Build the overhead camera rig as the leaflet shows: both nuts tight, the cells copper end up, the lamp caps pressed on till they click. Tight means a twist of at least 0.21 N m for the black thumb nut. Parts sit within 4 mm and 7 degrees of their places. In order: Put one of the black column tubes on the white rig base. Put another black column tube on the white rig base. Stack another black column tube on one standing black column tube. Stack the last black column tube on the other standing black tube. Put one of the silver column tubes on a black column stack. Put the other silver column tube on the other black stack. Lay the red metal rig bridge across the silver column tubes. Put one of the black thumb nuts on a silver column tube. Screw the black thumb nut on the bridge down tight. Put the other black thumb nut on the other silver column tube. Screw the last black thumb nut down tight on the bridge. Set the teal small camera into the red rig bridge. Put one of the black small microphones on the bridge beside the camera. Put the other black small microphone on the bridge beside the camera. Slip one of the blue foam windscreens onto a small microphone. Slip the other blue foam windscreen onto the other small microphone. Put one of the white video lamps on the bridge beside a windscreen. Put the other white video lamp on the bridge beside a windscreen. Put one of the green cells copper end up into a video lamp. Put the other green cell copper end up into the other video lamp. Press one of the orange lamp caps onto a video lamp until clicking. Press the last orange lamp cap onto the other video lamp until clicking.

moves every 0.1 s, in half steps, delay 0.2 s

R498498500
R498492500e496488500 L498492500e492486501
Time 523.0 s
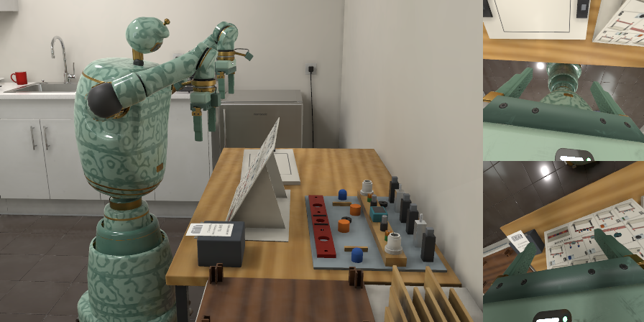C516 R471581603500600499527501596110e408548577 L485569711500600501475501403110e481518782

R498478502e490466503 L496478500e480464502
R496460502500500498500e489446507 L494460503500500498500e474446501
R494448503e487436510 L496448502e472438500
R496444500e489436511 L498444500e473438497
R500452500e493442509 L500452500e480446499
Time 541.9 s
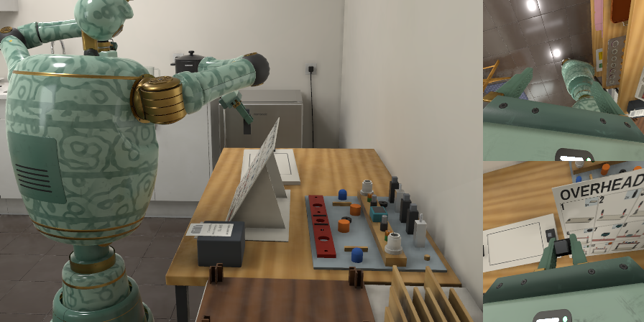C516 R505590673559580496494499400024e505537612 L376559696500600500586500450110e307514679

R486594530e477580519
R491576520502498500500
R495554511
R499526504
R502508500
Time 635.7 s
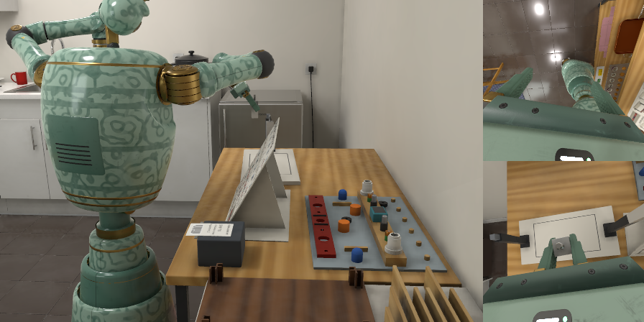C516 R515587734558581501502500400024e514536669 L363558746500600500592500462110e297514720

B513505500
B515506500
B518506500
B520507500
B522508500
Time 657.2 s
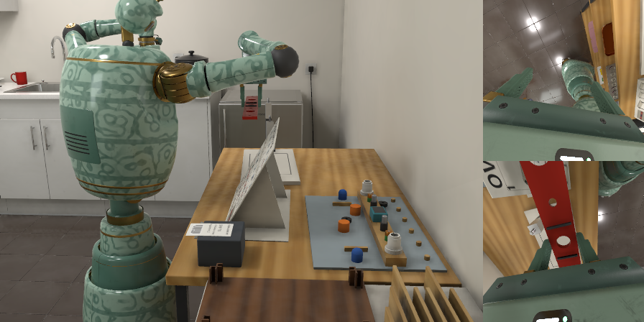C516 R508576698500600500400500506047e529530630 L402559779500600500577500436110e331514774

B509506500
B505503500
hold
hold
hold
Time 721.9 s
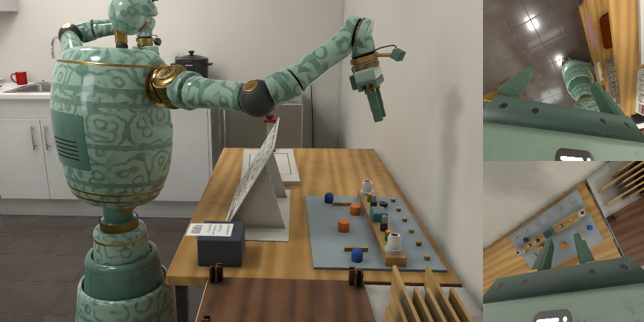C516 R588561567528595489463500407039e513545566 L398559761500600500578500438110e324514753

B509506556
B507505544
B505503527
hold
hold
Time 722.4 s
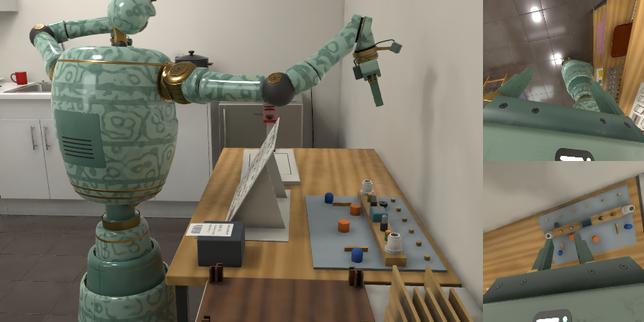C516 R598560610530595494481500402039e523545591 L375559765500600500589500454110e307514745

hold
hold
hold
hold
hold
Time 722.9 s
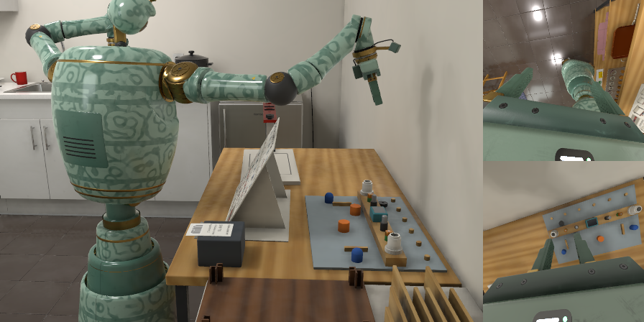C516 R599561614530595495483500401039e524545594 L373559765500600500590500455110e305514744

hold
hold
R504514508
R508534513
R512560514500498500500
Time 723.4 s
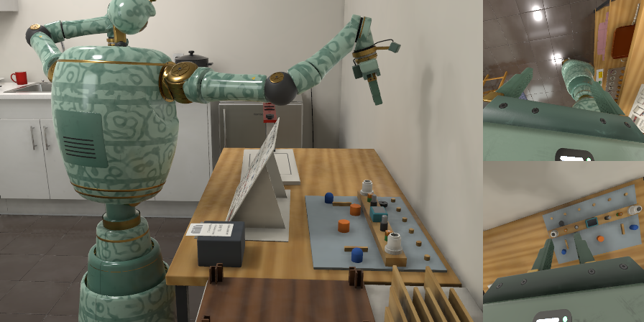C516 R598561614530595495483500401039e524545594 L373559765500600500590500455110e305514744

R515582513
R516600509502496501500
R515608505
R516608503501496498500e494518494
R514608502501496498500
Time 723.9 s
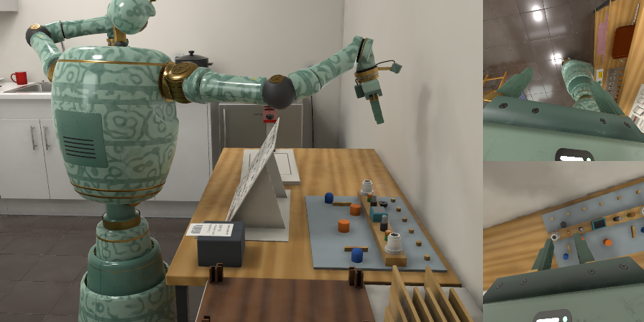C516 R602578617530595495485499401039e523548591 L373559765500600500590500455110e305514744

R515608505
R515610505502498501500
R515610505502496501500
R515608505503496499500
R514602502
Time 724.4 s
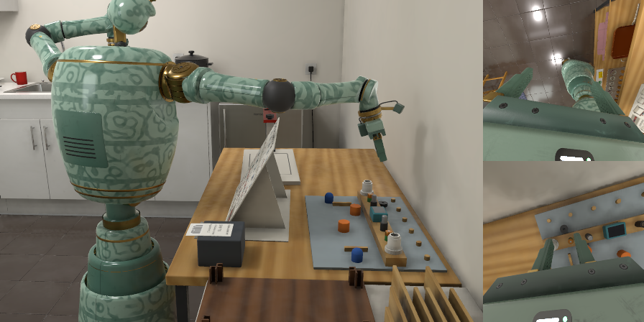C516 R606608618530595495487499401039e524549593 L373559765500600500590500455110e305514744

R514594502501498498500
R512574502e517512556
R508550501501498498500e511520537
R504526499
hold
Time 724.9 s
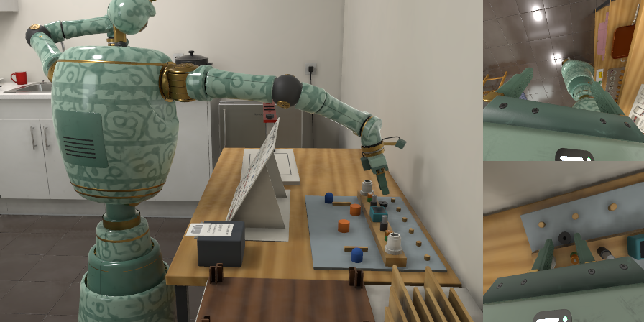C516 R610634619530595497490500400039e530549606 L373559765500600500590500455110e305514744

hold
hold
R498516499498500499500
R498532499496500501500
R500536500
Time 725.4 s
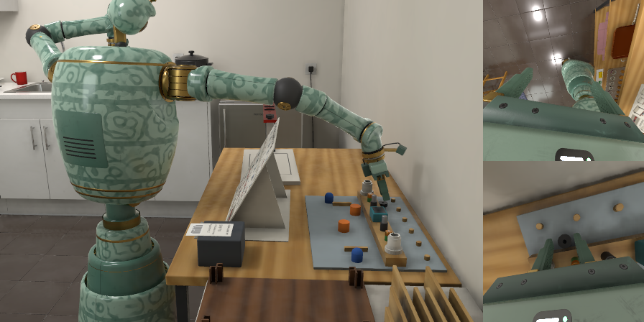C516 R611637619531595497491500400039e531552610 L373559765500600500590500455110e305514744

R500528500
R500514500
hold
hold
R500498500500500500461
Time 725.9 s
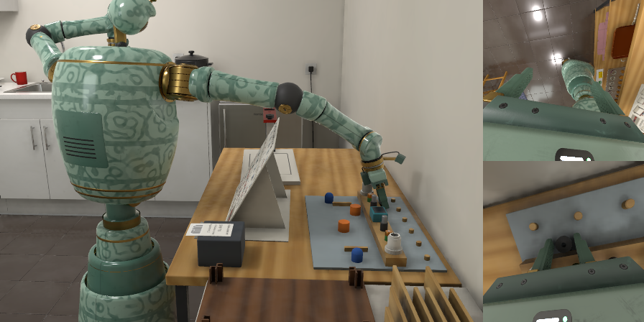C516 R610644619530595496491498400039e531555614 L373559765500600500590500455110e305514744

hold
hold
hold
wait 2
R498482499
R497462501
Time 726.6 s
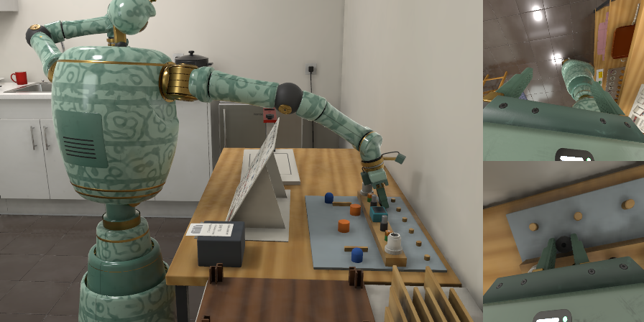C516 R610644619530595496491498400028e531555614 L373559765500600500590500455110e305514744

R499438510
R498424525500498500500
R495418547500494500500
R493418567500492500500
R485426577499492502500
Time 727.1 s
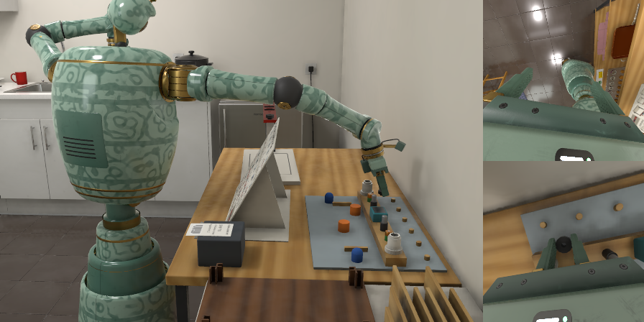C516 R610630623531595496492498400028e530549605 L373559765500600500590500455110e305514744

R474434580499492502500
R459442581500492500500
R446450581502492501500
R437458583501492503500
R433462583499490502500
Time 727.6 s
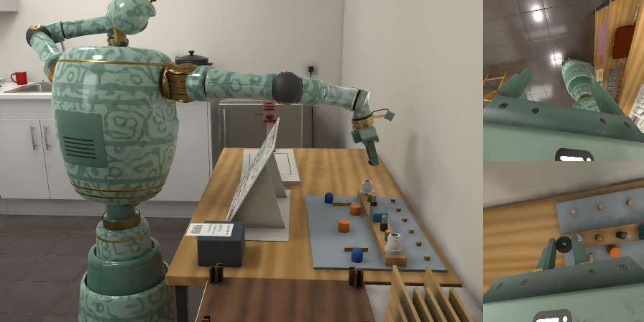C516 R605614642531595498498498400028e529546604 L373559765500600500590500455110e305514744

R433462583499490502500
R433462583499492502500
R431462583499492502500
R430462585501492503500
R431464583501492503500
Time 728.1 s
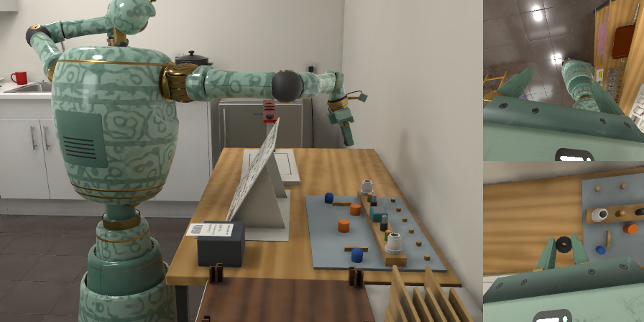C516 R589603664532595500506498400028e529545605 L373559765500600500590500455110e305514744

R431464583499492502500
R433462583499492502500
R433462583499492502500e511474556
R433462583500490500500e507470561
R433462581500492500500
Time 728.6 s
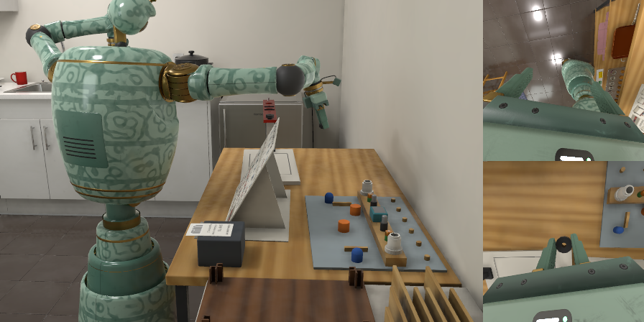C516 R569592688531595503514499401028e533540619 L373559765500600500590500455110e305514744

R432462579500492500500
R432464579500492500500
R432468579499492502500
R432470581501492503500
R430474580502492501500e482468574
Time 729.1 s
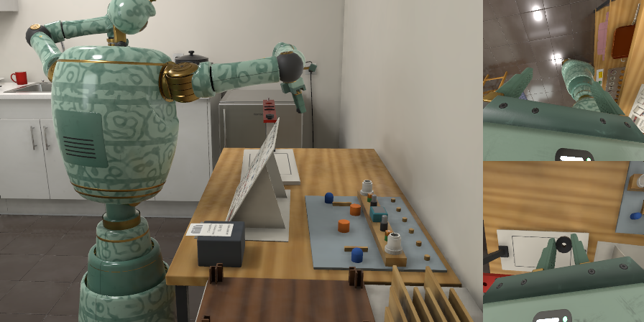C516 R551582711531595505521499402028e533532638 L373559765500600500590500455110e305514744

R428478578501492498500
R426480577500492500500
R424482578502492501500
R422488578502492501500
R423492576502492501500
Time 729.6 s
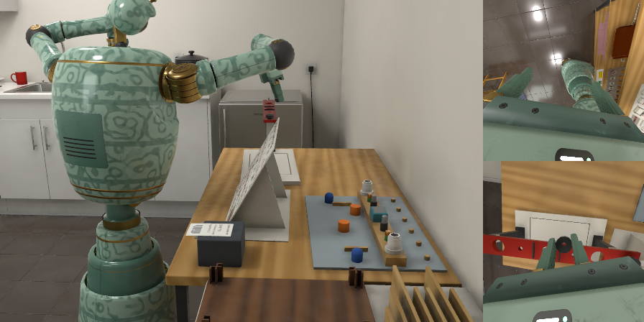C516 R534577730530595507527499404028e528526654 L373559765500600500590500455110e305514744

R424496572502492501500
R428498565502492501500
R443500551
R464500534501496498500
R482500515
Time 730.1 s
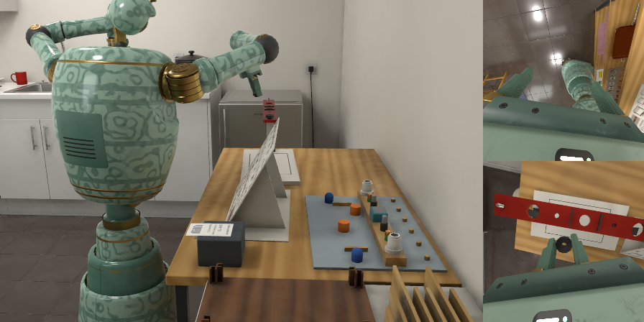C516 R514575750529595510534500406028e517524675 L373559765500600500590500455110e305514744

R495498503502498501500
hold
hold
hold
hold
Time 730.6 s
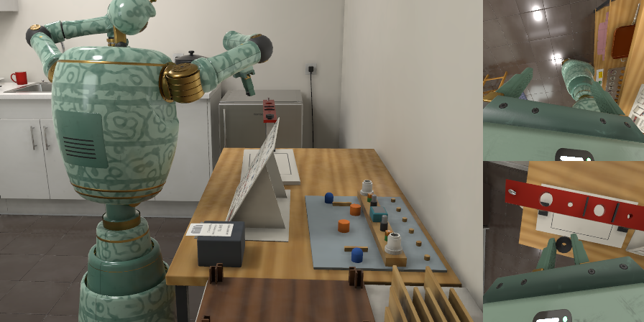C516 R509575755529595511536500407028e514524679 L373559765500600500590500455110e305514744

B501500500
B503502499
R500500500 B506503497
B510505496
B513507495
B516508494
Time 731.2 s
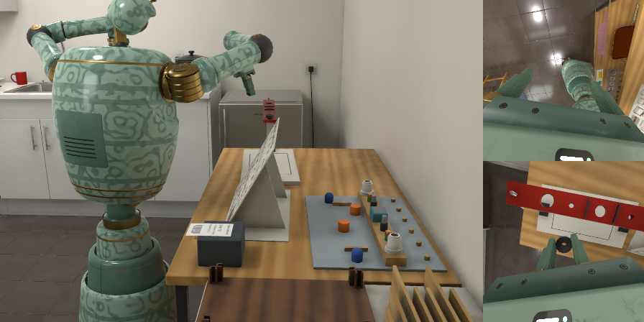C516 R510575756529595511536500407028e514524680 L373559767500600500589500455110e305514745

B519509493
B522510491
B523511491
B524512491
B525512490
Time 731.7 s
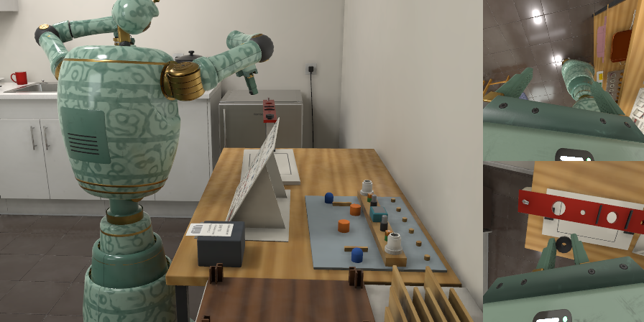C516 R513575765529595510533500406028e515524689 L378559780500600500588500452110e309514761

B526512490
B526512490
B525512490
B524512490
B522511491
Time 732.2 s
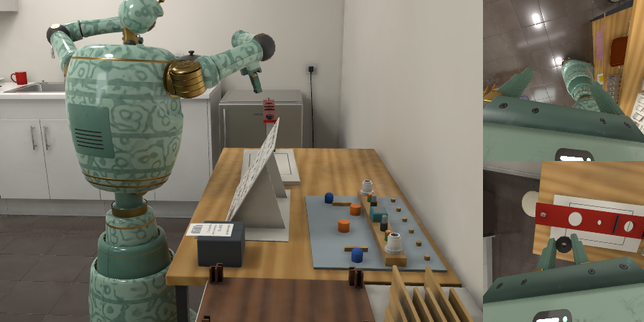C516 R518575776529595509529500404028e517524700 L383559796500600500586500449110e314514779

B520510493
B517509494
B514507494
B512505495
B509504497
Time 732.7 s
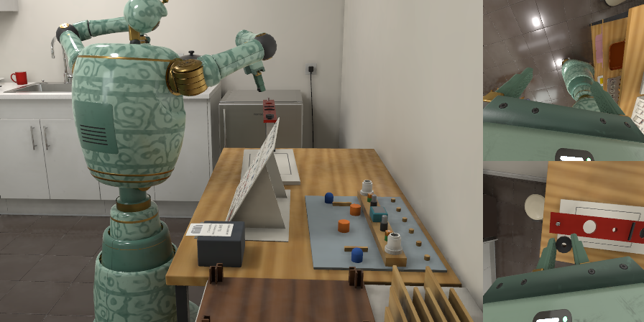C516 R522575783530595508527500404028e519524707 L387559807500600500585500447110e317514791

B505503498
hold
hold
hold
hold
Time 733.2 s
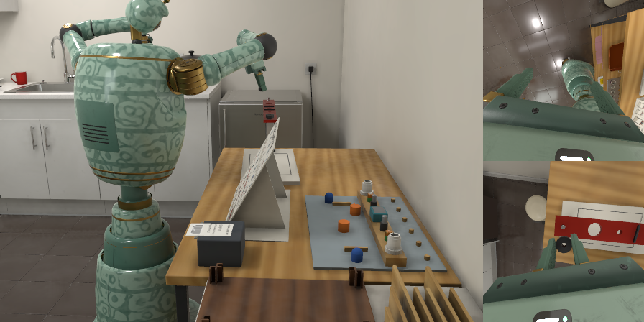C516 R523575786530595508526500403028e519524710 L388559810500600500584500446110e319514796

hold
hold
hold
hold
hold
R510504502
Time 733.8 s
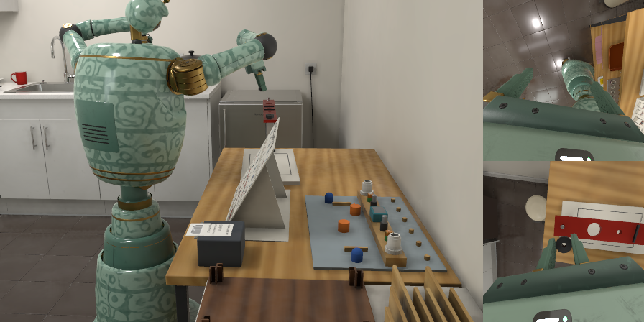C516 R523575785530595508526500403028e519524710 L389559810500600500584500446110e319514796

R522510505
R531516507
R533518509
R521518507
R510516502
